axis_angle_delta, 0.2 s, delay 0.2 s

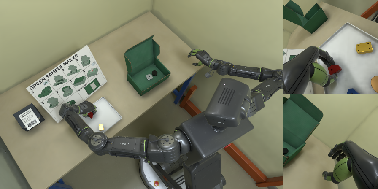R 475 -285 188, 51 11 -85, 83 19 52, 45, tips 15 17 125, 21 77 125, 4 77 125, -13 77 121, -27 80 110. L 488 441 22, 1 -3 -100, -16 99 -3, 23, tips 15 -26 124, 24 -65 126, 6 -64 125, -9 -41 57, -21 -40 52. Base. Camera -31 475 1280, 35 -28 -89, -48 -87 8

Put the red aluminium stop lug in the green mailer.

right position: 0.0 0.0 0.0; gripper: 4.6; thumb: 0.0 0.0 0.0; index: 0.0 0.1 0.0; middle: 0.0 -0.1 0.0; ring: 0.0 0.0 0.0; little: 0.0 0.0 0.0
left position: 0.0 0.0 3.9; gripper: 0.8; thumb: 0.0 -1.1 -0.3; index: -0.1 0.6 -0.1; middle: 0.0 0.7 -0.3; ring: -0.1 -0.3 -0.1; little: 0.0 -0.1 -0.1
base: 0.0 0.0 0.0
